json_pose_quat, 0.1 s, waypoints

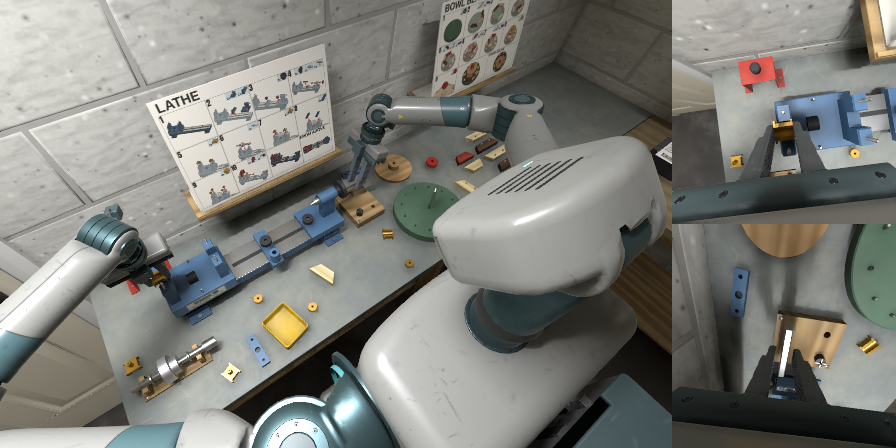R 635 -271 85, 0 26 -97, -100 -1 0, 28. L 588 350 180, 26 -1 -97, 0 -100 1, 31. Base. Camera 49 220 926, 47 -34 -82, -57 -82 1
{"right": {"position": [0.635, -0.271, 0.085], "rotation": [0.094, -0.703, 0.699, 0.091], "gripper": 0.028}, "left": {"position": [0.588, 0.350, 0.180], "rotation": [0.003, 0.991, 0.000, 0.131], "gripper": 0.031}, "base": [0.000, 0.000, 0.000]}

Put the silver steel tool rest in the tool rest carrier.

{"right": {"position": [0.635, -0.268, 0.073], "rotation": [0.091, -0.703, 0.699, 0.094], "gripper": 0.026}, "left": {"position": [0.589, 0.350, 0.180], "rotation": [0.003, 0.991, 0.005, 0.132], "gripper": 0.000}}
